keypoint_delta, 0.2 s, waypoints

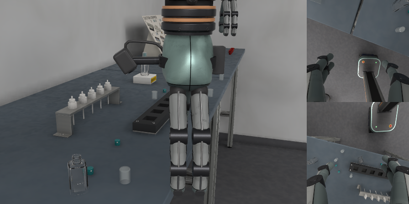R 228 65 1045, 0 100 0, -2 0 -100, 116, tips 0 -67 146, 12 66 147, -12 66 147. L 39 174 368, 0 100 0, 2 0 100, 116, tips 0 67 146, 12 -66 147, -12 -66 147. Base. Camera 1164, 0 28 96, 100 0 0

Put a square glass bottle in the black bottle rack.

R493513499496500486503502516t500508499i500490499m500490499 L501500500499499485499500517t500492500i500511500m500511500 B500500500
